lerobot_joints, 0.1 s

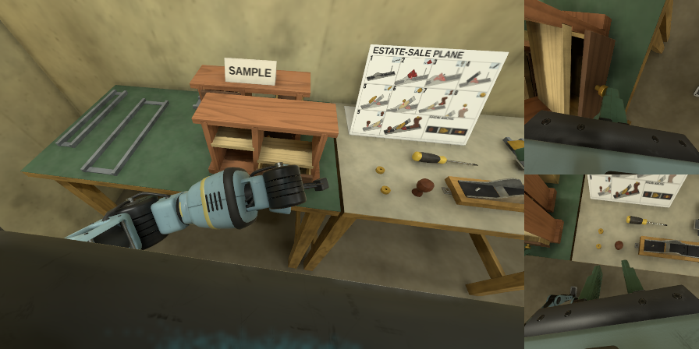R joints 69 82 -27 124 -95 89 19, 425 -403 304, 49 7 -87, 31 -94 10, 36. L joints 62 11 -68 108 16 -102 161, 459 -1 54, 53 0 -85, -85 1 -53, 0. Torso joints 478. Base. Head 8 53. Camera 136 10 541, 60 8 -79, 14 -99 0
{"right_j1.pos": 69.5, "right_j2.pos": 82.1, "right_j3.pos": -27.0, "right_j4.pos": 124.1, "right_j5.pos": -94.6, "right_j6.pos": 89.3, "right_j7.pos": 18.6, "right_grip.pos": 32, "left_j1.pos": 61.7, "left_j2.pos": 10.7, "left_j3.pos": -68.2, "left_j4.pos": 107.7, "left_j5.pos": 16.3, "left_j6.pos": -102.3, "left_j7.pos": 160.5, "left_grip.pos": 0, "t1.pos": 477.9, "forward.pos": 0.0, "left.pos": 0.0, "turn_left.pos": 0.0, "pan.pos": 7.9, "tilt.pos": 52.6}

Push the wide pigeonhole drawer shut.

{"right_j1.pos": 69.4, "right_j2.pos": 82.3, "right_j3.pos": -26.9, "right_j4.pos": 124.3, "right_j5.pos": -94.4, "right_j6.pos": 89.1, "right_j7.pos": 18.6, "right_grip.pos": 32, "left_j1.pos": 62.8, "left_j2.pos": 10.4, "left_j3.pos": -67.4, "left_j4.pos": 105.0, "left_j5.pos": 17.1, "left_j6.pos": -100.4, "left_j7.pos": 159.1, "left_grip.pos": 0, "t1.pos": 477.9, "forward.pos": 0.2, "left.pos": 0.0, "turn_left.pos": 0.0, "pan.pos": 7.9, "tilt.pos": 52.7}
